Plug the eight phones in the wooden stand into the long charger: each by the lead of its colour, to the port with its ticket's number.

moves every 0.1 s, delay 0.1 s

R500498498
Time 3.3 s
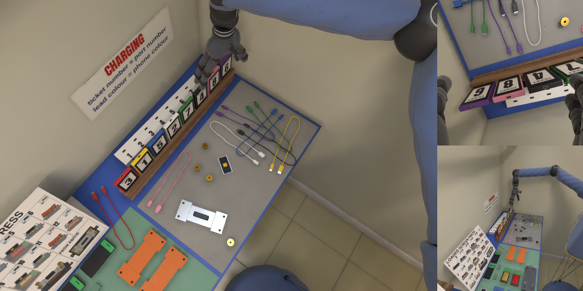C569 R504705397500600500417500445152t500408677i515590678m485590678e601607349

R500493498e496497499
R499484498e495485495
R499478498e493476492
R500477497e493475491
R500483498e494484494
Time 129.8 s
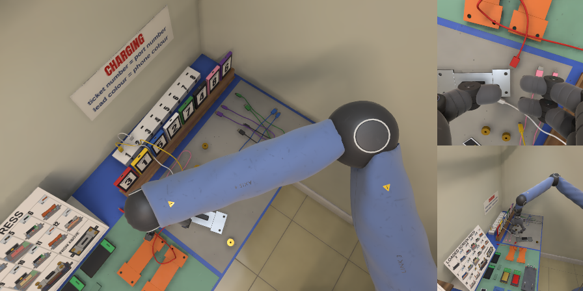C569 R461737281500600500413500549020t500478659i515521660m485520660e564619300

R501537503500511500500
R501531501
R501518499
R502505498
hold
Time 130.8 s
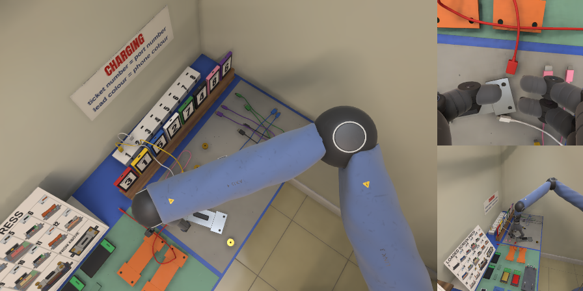C569 R460753281501600500418501558020t500478659i515521660m485520660e560628302

R492517488500501501500
R492519488500501501500
R494518490
R496515493500501501500
R499512496
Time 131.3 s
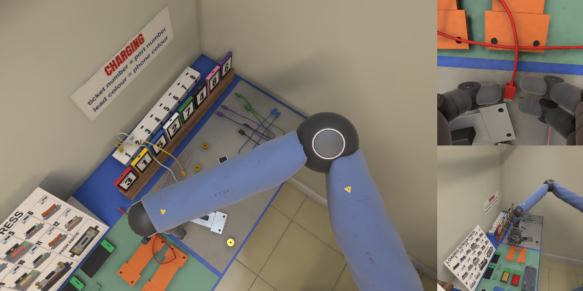C569 R456763276500600500419500559020t500478659i515521660m485520660e553631300

R501508498
R501504499
R501500499500500500500
hold
hold
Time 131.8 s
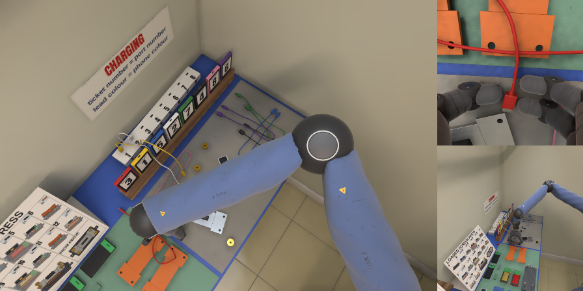C569 R456766276500600500420500559020t500478658i515521660m485520660e552632300

Rt500504500i500496500m500496500
Rt500505500i500495500m500495500
hold
Rt500503500i500495500m500495500
Rt500498500i500495500m500501500
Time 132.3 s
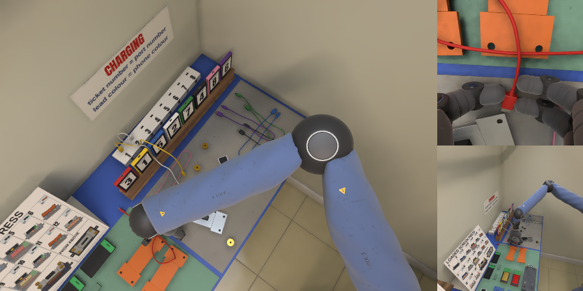C569 R456766276500600500420500559011t500483659i515516660m485516660e552632300

Rm500501500
Ri500495500
Ri500495500
Ri500495500
Ri500495500
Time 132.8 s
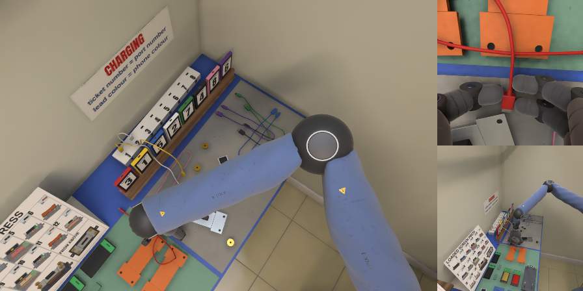C569 R456766276500600500420500560011t500480658i515510660m485517660e552632300

Ri500495500
Ri500495500
Ri500495500
R502497500t500503499i500499499m500499499
R502494500t500505498i500498498m500497499
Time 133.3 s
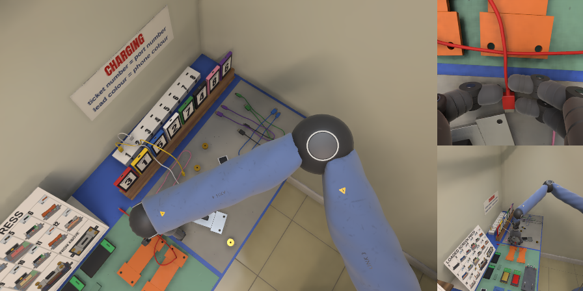C569 R456766276500600500420500560009t500480659i515506660m485517660e552632300

R502490499t500506498m500496499
R501488499t500504499m500497499
R501486499i500498499
R501483499m500497499
R501481499t500504498
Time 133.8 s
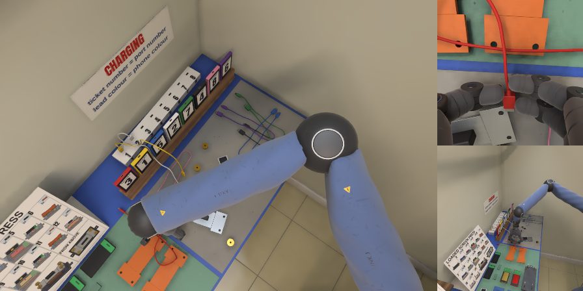C569 R456760276500600500420500559008t500481659i515507660m485517660e554630300

R502481499
R501487499
R501494499
hold
hold
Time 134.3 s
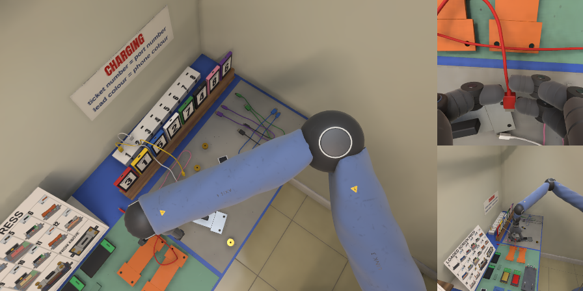C569 R456755275500600500420500559008t500481659i515507660m485517660e555628300

hold
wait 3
R502494498500492500500
R503488497500483500500
R504479495500471500500e501481493
R504474493500460500500t500505498i500497498m500496498e502475491
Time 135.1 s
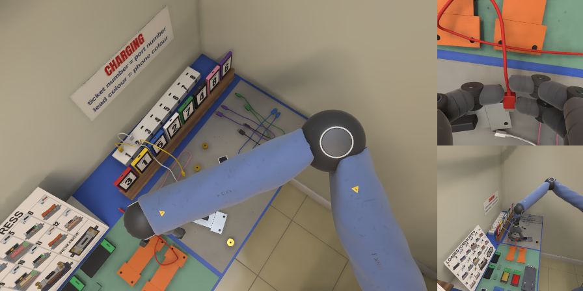C569 R456752275500600500411500545008t500481659i515507660m485517660e556623299

R505474492500454500500e501473489
R506479492500452500500i500496498e501475489
R507486492500451500500e501478490
R508492493500451500500e500482491
R509495493500452500500e499484491
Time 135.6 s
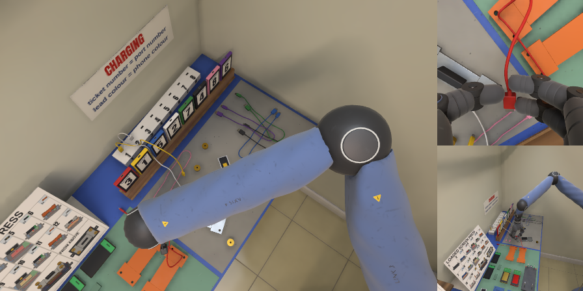C569 R459742271500600500408500460007t500482659i515506660m485517660e558609293

R509496493500451500500e498484490
R509496493500451500500e498484490
R509496492500451500500e498484489
R509496492500451500500e498483488
R509496492500452500500
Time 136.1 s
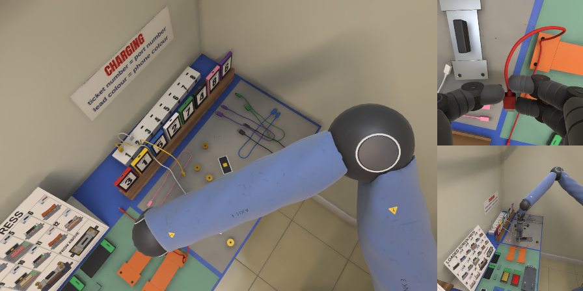C569 R463741268500600500476500403007t500482659i515506660m485517660e558598286

R508496493500452500500
R509497493500451500500t500504498m500496499
R510499492500451500500t500504498m500496499e497484487
R512500493500452500500e496485487
R514502492499451500500e497487488
